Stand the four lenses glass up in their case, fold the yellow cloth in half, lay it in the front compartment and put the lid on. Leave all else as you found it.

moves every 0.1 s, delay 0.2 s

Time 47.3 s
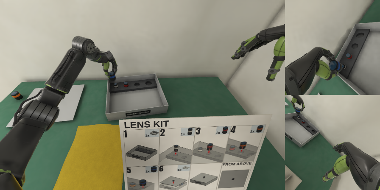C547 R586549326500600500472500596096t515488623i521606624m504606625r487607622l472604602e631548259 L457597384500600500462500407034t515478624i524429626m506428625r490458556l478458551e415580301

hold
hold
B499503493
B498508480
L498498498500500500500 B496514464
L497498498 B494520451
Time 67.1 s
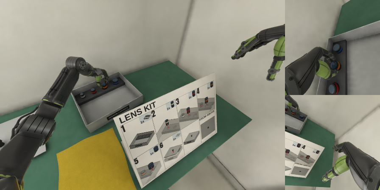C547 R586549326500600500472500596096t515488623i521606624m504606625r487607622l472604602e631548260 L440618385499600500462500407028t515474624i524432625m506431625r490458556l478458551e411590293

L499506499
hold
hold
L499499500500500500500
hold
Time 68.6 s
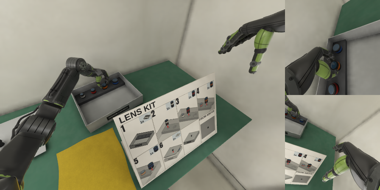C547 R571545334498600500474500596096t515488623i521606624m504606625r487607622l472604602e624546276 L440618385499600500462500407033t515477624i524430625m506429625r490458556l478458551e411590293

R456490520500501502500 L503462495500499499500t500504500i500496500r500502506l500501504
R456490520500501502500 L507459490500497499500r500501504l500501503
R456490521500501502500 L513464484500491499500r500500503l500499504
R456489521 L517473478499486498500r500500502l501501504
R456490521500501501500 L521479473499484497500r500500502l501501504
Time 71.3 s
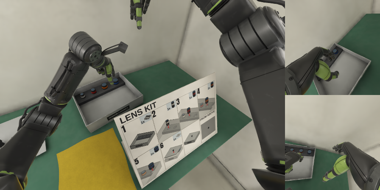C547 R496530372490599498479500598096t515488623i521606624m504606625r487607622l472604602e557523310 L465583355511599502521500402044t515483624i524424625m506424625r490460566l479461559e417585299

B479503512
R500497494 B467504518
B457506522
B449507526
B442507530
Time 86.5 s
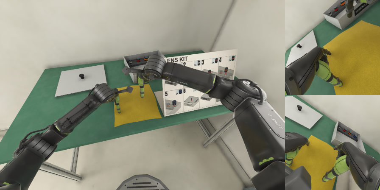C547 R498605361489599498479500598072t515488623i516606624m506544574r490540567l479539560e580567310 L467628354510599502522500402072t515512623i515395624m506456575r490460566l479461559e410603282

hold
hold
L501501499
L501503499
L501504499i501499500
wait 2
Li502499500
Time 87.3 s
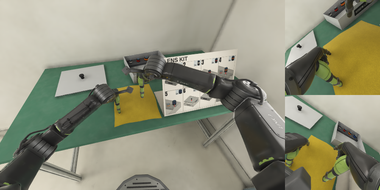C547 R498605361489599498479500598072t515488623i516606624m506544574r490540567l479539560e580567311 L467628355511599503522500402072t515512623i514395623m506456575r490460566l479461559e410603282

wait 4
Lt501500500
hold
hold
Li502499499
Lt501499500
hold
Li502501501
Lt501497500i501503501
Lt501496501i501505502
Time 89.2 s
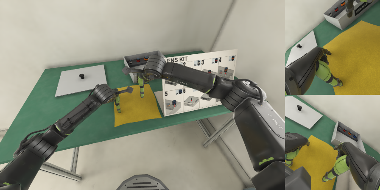C547 R498605361489599498479500598072t515488623i516606624m506544574r490540567l479539560e580567311 L467628355510599503522501402069t516510623i516397624m506456575r490460566l479461559e410603282

Li501512503
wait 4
Lt499499500
hold
hold
Lt499498500
Li500510502
hold
Lt499499500
hold
L499505496
L496505496
L494505495
L492505495
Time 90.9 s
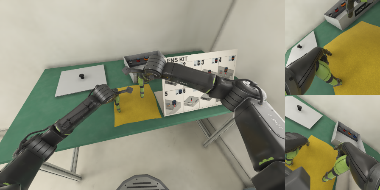C547 R498605361489599498479500598072t515488623i516606624m506544574r490540567l479539560e580567311 L466628355511599504522501402066t516508623i516399625m506456575r490460566l479461559e410603281

L490505495i498510502
L489505495
Li496509501
L495506497498499501500t498500500
hold
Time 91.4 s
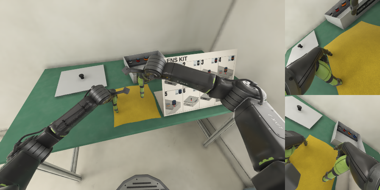C547 R498605361489599498479500598072t515488623i516606624m506544574r490540567l479539560e580567311 L463628354511599504521502402064t516508623i518402626m506456575r490460566l479461559e407603280

Li496506501
Li496506501
hold
Li496506501
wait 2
Lt498500500i496505500
hold
Li495504500
Li496504500
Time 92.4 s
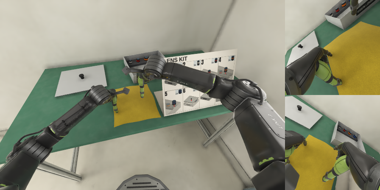C547 R498605361489599498479500598072t515488623i516606624m506544574r490540567l479539560e580567311 L463628354511599504521502402064t516508623i516403626m506456575r490460566l479461559e406603279

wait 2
L499498499499499500500t498486503i499512501
L500497498498499501500t499482502i500513500
L501496496497499500500i502510500
L503494493497500500500t501499500i502498500
L505493487496500500500t501490500i502509500m500500497r500499498l500500498
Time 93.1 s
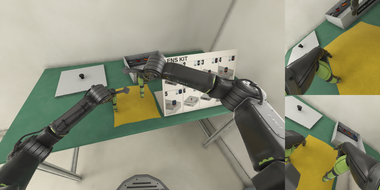C547 R498605361489599498479500598072t515488623i516606624m506544574r490540567l479539560e580567310 L463628353510599503521500402046t514495625i514413626m506456575r490460566l479461559e408603280

L507495482494500499500t501481498i501519498r500500497
L507497481493500499500t500500499i500500499m500501500r500500501l500500501
L506499484494501499500t499506500i499493500m500500502
L504502490496501500500t499510500m500500502r500500502
L502504495
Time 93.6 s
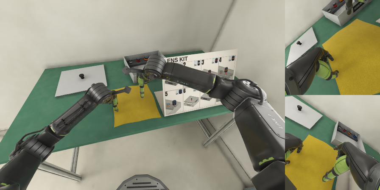C547 R498605361489599498479500598072t515488623i516606624m506544574r490540567l479539560e580567311 L466626345511599493521491403030t515484624i515422625m506457573r490460565l479461559e409603281

hold
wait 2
L500502499
hold
L499502498
L498502498i501501499
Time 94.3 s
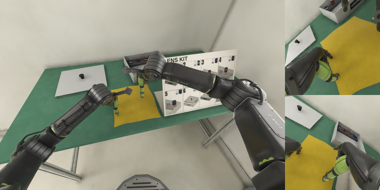C547 R498605361489599498479500598072t515488623i516606624m506544574r490540567l479539560e580567311 L467627344511599491521489403039t514490624i515416626m506456574r490460566l479461560e409603280

L495502497
L493503497
L492502497
L492503497499499500500
L492503497i498500501
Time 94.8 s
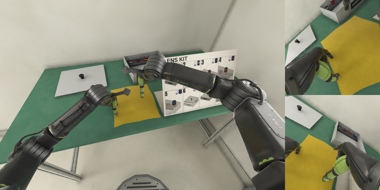C547 R498605361489599498479500598072t515488623i516606624m506544574r490540567l479539560e580567311 L465627343511599491520489403039t515490624i517416625m506456574r490460566l479461560e407603279

R500499499 L491503496
L492504497i497500501
L494504498
Li496500500
Li496499500
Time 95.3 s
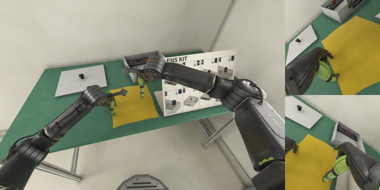C547 R498605361489599498479500598072t515488623i516606624m506544574r490540567l479539560e580567311 L462627343512599492520489403039t515490624i517417626m506456574r490460566l479461560e405603277

hold
L494504497
L489504496i496498499
L485504496
L484504496
L485504496
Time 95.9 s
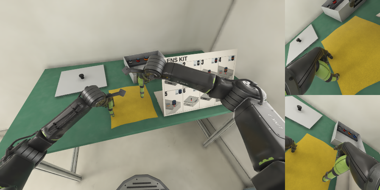C547 R498605361489599498479500598072t515488623i516606624m506544574r490540567l479539560e580567311 L460627342512599492520490403039t514490624i515417626m506456574r490460566l479461560e403603276

L486504496i498498500
L488504496
hold
hold
hold
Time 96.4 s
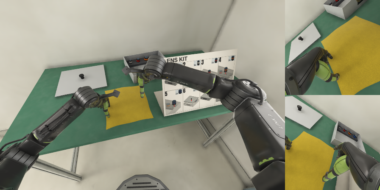C547 R498605361489599498479500598072t515488623i516606624m506544574r490540567l479539560e580567311 L455627341512599492520490403039t515490624i514416625m506456574r490460566l479461560e399602273

Rt500511501i500489501 L493504497i499498500
L489504497
Rt500514501i500486501 L488504496
Rt500512500i500488500 L488503496
Rt500506500i500493500 L491501497
R500501499t500506500i500495500 L496498499
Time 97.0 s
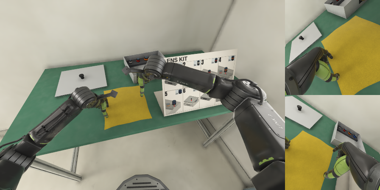C547 R498605361489599498479500598054t515499624i516594625m506544574r490540567l479539560e580567311 L452627341512599492520489403040t515490624i516416625m506456574r490460566l479461560e397601271

R500510498501499500500t500504500i500496500r500500499 L499494501500499501500
R500521498502498500500t500510500i500490500m500500498r500501498l500501498 L500490504502499501500i499499500
R501528498504498501500t500502500i500497500m500499500r500500499l500500499 L501492508506498501500i501501500
R501530498504498501500t500499500i500503500m500500501r500500501 L501496512510496502500
R501528498502498500500m500500501r500500501l500500501 L501500511509496502500
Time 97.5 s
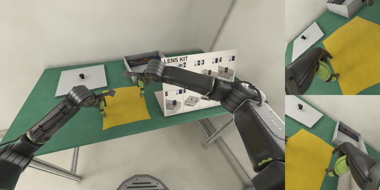C547 R498611361489599500477498597034t515512624i516579625m506544573r490540565l479539559e582571309 L451624342511599494522491403040t515490624i513414625m506456574r490460566l479461560e397600272

R501524498 L500501509507498502500i501501500
R501519499 L499504505505499501500
R500514499 L500506502
R500508499 L500505500
hold
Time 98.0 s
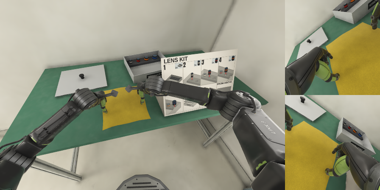C547 R498625360489599502475495597039t515509624i516584625m506544574r490540566l479539560e582577307 L450626347508599507526505404040t515490624i515416625m506456574r490460566l479461560e398602270

hold
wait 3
R501500499 L501500500
R500501499 L501501500
R500502499 L501502499
R500503499 L501503499
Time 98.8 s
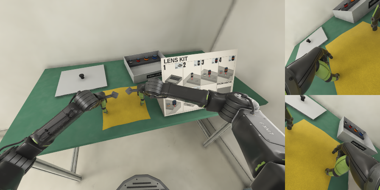C547 R498627360489599502475495597039t515509624i516584625m506544574r490540566l479539560e581578307 L450627348509599507526505404039t515490624i515416625m506456574r490460566l479461560e398603270

R500503499 L501503499t501500500
R500502499 L500504499
R501501500
hold
hold
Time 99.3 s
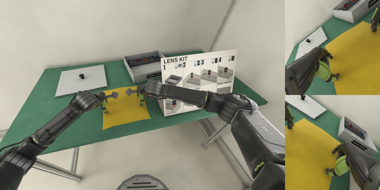C547 R498629360489599502475495597039t515509624i516584625m506544574r490540566l479539560e581579307 L450628348509599507526504404040t515491624i515416625m506456574r490460566l479461560e398603271

R500499499 Lt501500501
hold
R500501499
R500502499
R500503499 L501504498
hold
R500503499
Lt502500500
hold
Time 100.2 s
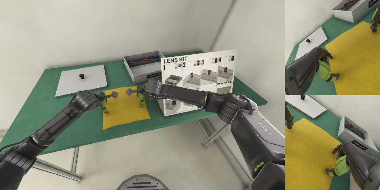C547 R498629361489599502475495597040t515509624i516584625m506544574r490540566l479539560e581579307 L450627348509599507526504404040t515491625i515416625m506456574r490460566l479461560e398603271

hold
R499503503 L500504503
R498503507 L499504507
R498503509t501503500 L498504509
R498503510 L498503509500499500500t502495500
R498502508498500500500t501510500 L498503508498500500500t502491500
R499502505496500499500t501512501 L499502505496501499500t502488500
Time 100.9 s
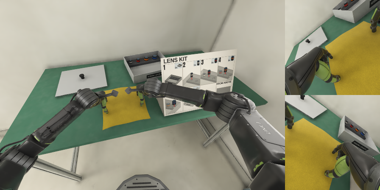C547 R497629364489599501475496597047t514501624i516584625m506544574r490540566l479539560e578578309 L450628351509599506526503404048t515499624i515416625m506456574r490460566l479461560e399603273

R500501503497500499500t501512501 L500501502497500499500t501488500
Rt500506500i499498500 Lt500494500
R501501499t500505500i500494500m500500499r500500499l500500499 Lt499501500i500496500
Ri500493500m500500497r500500497l501500497 Lt498503500
Rt500502500i500494500 Li500495500
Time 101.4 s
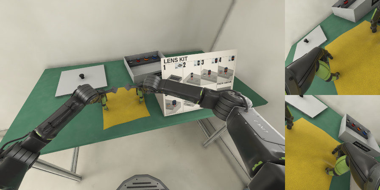C547 R497629365490599497475501597035t516512625i515582625m506544574r490540566l478539560e577577309 L449628352510600502526499403035t517487624i515418625m506456574r490460566l479461560e400602274

Rm500500497r500500497 Lt499502500
Rm500500498r500501498l500501499
Rt500508499i501490499 L500501499t500494500i500504500
Rt501519497i502480496m500500499r500501499l500501499 Lt500494500i500505500
Rt502530493i504469492m500500497r500501498l500500498
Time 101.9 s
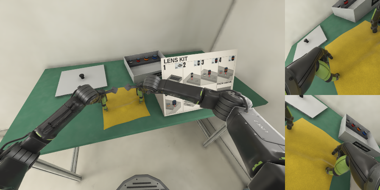C547 R497629365490599497475500597031t516514624i515578625m506544570r490541562l479540556e577577309 L449628352510600502526499403037t515489624i515418625m506456574r490460566l479461560e400602274

Rt502531491i504470490r500500497l500500498 Lt500496500i500505500
Rt502524492i503479493m500500497r500500497l500501498 L501500498
Rt501519493i501484494m500500497r500501497l501501498 Lt500497500i500500501
Rt501519493i500484493m500500497r500501497l500501498 Lt500496500
Rt502520492i499483492l500501498
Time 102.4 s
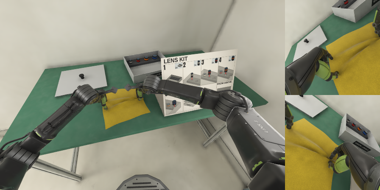C547 R497630365490599496475501597000t517536621i522553621m506544567r490541559l478541554e577577309 L449628352510600502526499403030t515483624i515421625m506456574r490460566l479461560e400602274

Rt503521492i501481491m500501498r499501498 L500501499t500497500
Rt504522491i504479490l500500499 Lt500497500
Rt504523490i504478489 Lt500497500
Rt504524490i504477489 Lt500497500
Lt500497500
Rt504525489i504477488 Lt500497500
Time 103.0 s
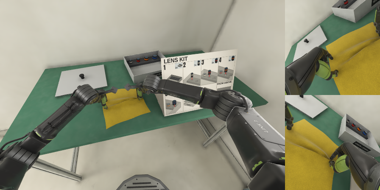C547 R496629365490599497475501597000t515537622i518552623m506545563r490543556l478542551e577577309 L449628352510599502526499403024t515477624i515420626m506456574r490460566l479461560e400602274

Rt504526488i504476487 Lt500497500
Rt504527488 L500500499t500495499i500508499l500500499
Lt501484495i502521496m500500497r500500498l500500498
Lt503473490i504532491r500500497l501500497
Ri505475487 L501500499t503472489i504530490m500500497r500500497
Li502519493m500500497r500500497l501499497
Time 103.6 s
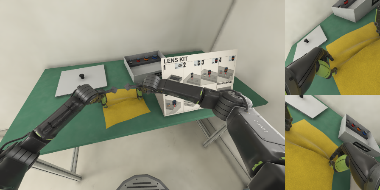C547 R496629365490599497475501597000t514538623i517552623m506545563r490543556l478542551e577577309 L449628352510600502526499403006t516466622i516433624m506456573r490460565l478461559e400602274

Rt505528487 Lt502483494m500500497r500500497
Ri505475486 Lt502483493i502518493m500500497r500500497l500500498
Lt503481492i504519492m500500497r500500497l500500498
Ri505474486 Lt503480491i504521491m500500497l500500498
R502501499t504525490i504478489 L501497499t502483493i502519492m500500497r500499497l500499498
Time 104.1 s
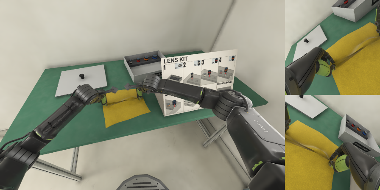C547 R496629365490599497475500597000t514537623i517552624m506545563r490543556l478542551e577577309 L449628352510600501526499403000t516456620i516441623m506456568r490460560l479460555e400602274

R502496499t503522491i503480490 L501493499t500487495i497516494m500500497l500499498
R502490498t503521492i503482491 L501487500t502488496i501515495
R502481498t503519493i503483492 L501479500t503489496m500499498r499499499l500499499
R501474499t503518494i502484493 L501474499i502514495l500499499
R500471499t503517494 L501471499t502489496r499499499
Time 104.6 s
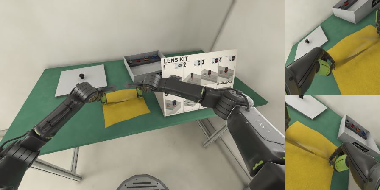C547 R497625364490599497475501597000t514538623i517552624m506545563r490543556l478542551e578575309 L449623352510600501526499403000t515456621i517440624m506456563r490459557l478459552e400600275

R500477499t503516494i503485493 L501477499t502490496i501513495r500498499
R500488499
Ri503485494 L500497499
Li502513496
Lt502491497
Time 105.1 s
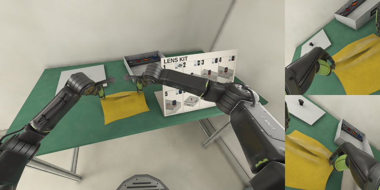C547 R497616365490599497475501597000t514538623i518552624m506545563r490543556l478542551e578570310 L449614352510600501526499403000t514456621i516440624m506455563r490457556l478458551e400597279

L501499499
Rt502515495 Lt502490496
hold
hold
Rt503514495
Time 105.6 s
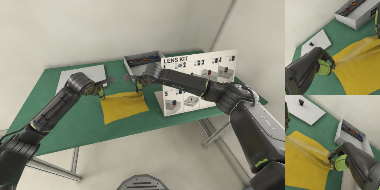C547 R497616365490599497475501597000t514540623i523550625m506545563r490543556l478542551e578570310 L449614352510600501526499403000t514456622i516441624m506455563r490457556l478458551e400597279

hold
hold
R501499499
hold
hold
hold
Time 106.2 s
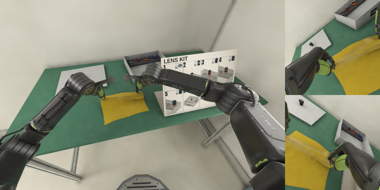C547 R497616364490599497475501597000t512542623i523550625m506545563r490543556l478542551e578570310 L449614352510600501526499403000t514456622i516441624m506455563r490457556l478458551e400597279

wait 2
R501496499e500498500 L500495499e500495501
R501489499e500491500 L500488499e500488501
R501480499e500483500 L501481499e500481501
R501474499e500478500 L501475499e501478502
R501473499e499476501 L500473499e501477503
R501477499e499478501 L500476499e501479502
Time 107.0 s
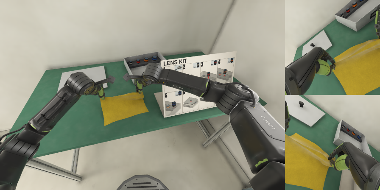C547 R497615364490599497475501597000t511542622i523549624m506545563r490543556l478542551e578569310 L449614352510600501526499403000t514456622i516441624m506455563r490457556l478458551e400596279

R501479499e499481500 L500479499e501480501
R500480499e499481500 L501480499e501480500
R500479499e499480500 L501479499e501479500
R501481499e500480500 L501481498e500480499
R501486499e500484499 L500486498e500483498
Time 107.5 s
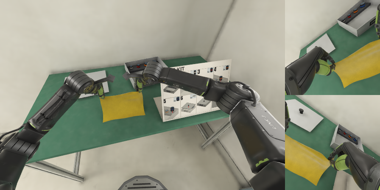C547 R497614364490599497475501597000t511542622i523549624m506545563r490543556l478542551e578569310 L449612352510600501526499403000t514456622i516441624m506455563r490457556l478458551e400595279

hold
hold
R501499498
hold
hold
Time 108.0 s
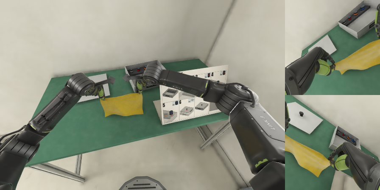C547 R497617364490599496475501597000t511543622i523549624m506545563r490543556l478542551e578571310 L449615351510600501526499403000t514456622i516441624m506455563r490457556l478458551e400597278

hold
hold
hold
hold
hold
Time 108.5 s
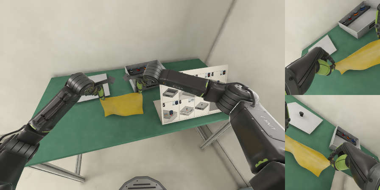C547 R497616364490599497475501597000t511543622i523549624m506545563r490543556l478542551e578570310 L449614352510600501526499403000t514456622i516441624m506455563r490457556l478458551e400597278

hold
hold
hold
L501498499e496492503
Le487480505
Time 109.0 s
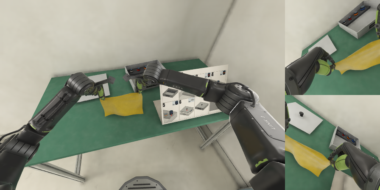C547 R497616364490599497475501597000t511543622i523549624m506545563r490543556l478542551e578570310 L449614352510600501526499403000t514456622i516441624m506455563r490457556l478458551e400597278

Le483473505
Le484471505
Le486471505
Le488472505
Le490471505
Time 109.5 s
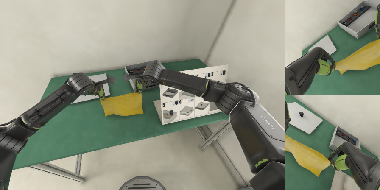C547 R497616364490599497475501597000t511543622i523549624m506545563r490543556l478542551e578570310 L449614352509600501526499403000t514456622i516441624m506455563r490457556l478458551e393587280

Le493473505
L501498500e494473505
Le495473505
Le496473504
Le497472504
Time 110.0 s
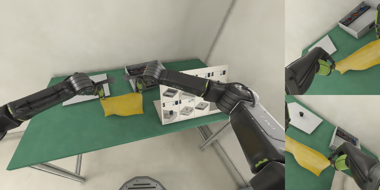C547 R497616364490599497475501597000t510543622i523549624m506545563r490543556l478542551e578570310 L450614352510600501526499403000t514456622i516441624m506455563r490457556l478458551e388572282

Le500473505
Le501480504
hold
hold
hold
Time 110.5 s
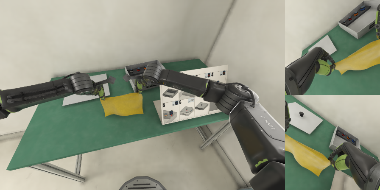C547 R497616364490599497475501597000t510543622i522549624m506545563r490543556l478542551e578571310 L449615352510600501526499403000t514456622i516441624m506455563r490457556l478458551e387557284

hold
hold
Re500493502
Re502479504
R501499499e501471505 L500498499
Re498468505
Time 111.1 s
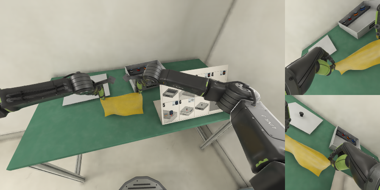C547 R497616364490599497475501597000t510544622i522548624m506545563r490543556l478542551e578566311 L449614352510600501526498403000t514456622i516441624m506455563r490457556l478458551e387557284

Re496470504
R501498499e495469503
Re493470502
R501498499e491469501
Re489470500
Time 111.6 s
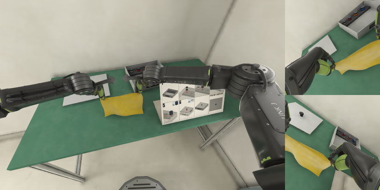C547 R497617364490599497475501597000t510544622i522548624m506545563r490543556l478542551e578553312 L449615352510600501526498403000t514456622i516441624m506455563r490457556l478458551e387558284

R500497499501500500500e487470499
R501499499e487477499
hold
hold
hold
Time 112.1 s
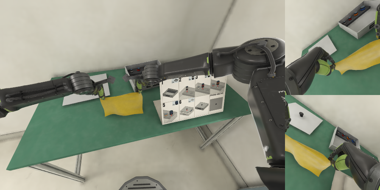C547 R497616364490599497475500597000t510544622i522548624m506545563r490543556l478542551e572536312 L449614352510600501526498403000t514456622i516441624m506455563r490457556l478458551e387557284

hold
hold
hold
R502493502500501500500 L501493504500501500500
R503487507500502500500 L501487511500503500500
